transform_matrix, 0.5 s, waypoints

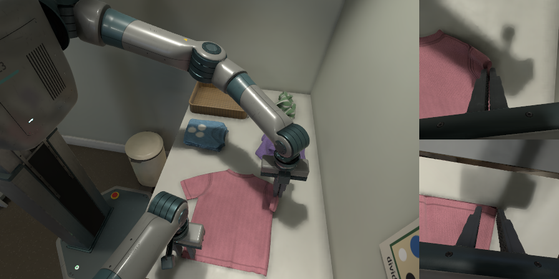R 513 -176 29, 7 0 -100, -100 -1 -7, 30. L 766 60 56, 7 1 -100, 100 1 7, 4. Base. Camera 634 -385 772, -15 66 -74, 98 21 -1
right matrix: 0.011 -0.997 0.070 0.513 -1.000 -0.011 0.001 -0.176 0.000 -0.070 -0.998 0.029; gripper: 0.030
left matrix: -0.007 0.998 0.070 0.766 1.000 0.006 0.008 0.060 0.007 0.070 -0.998 0.056; gripper: 0.004
base: 0.000 0.000 0.000

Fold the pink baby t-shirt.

right matrix: 0.012 -1.000 0.020 0.591 -1.000 -0.012 0.001 -0.173 -0.001 -0.020 -1.000 0.048
left matrix: -0.006 0.998 0.070 0.766 1.000 0.006 0.007 0.060 0.007 0.070 -0.998 0.056; gripper: 0.002
